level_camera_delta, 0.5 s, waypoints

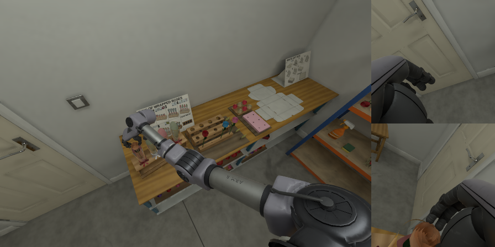R -289 701 397, -2 100 -1, -98 -2 -18, 37, tips 15 20 124, 23 73 126, 5 71 125, -12 42 59, -27 39 54. L -475 691 -131, 0 100 0, 74 0 -67, 96, tips 15 12 123, 26 -105 124, 5 -106 125, -16 -106 122, -40 -102 103. Base. Head -48 52. Camera 1024, 0 79 61, 100 0 0

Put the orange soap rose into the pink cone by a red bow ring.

R500512500500500500486t501506499i500496499m500498500r500499501l500500500 L500500500 B500500500
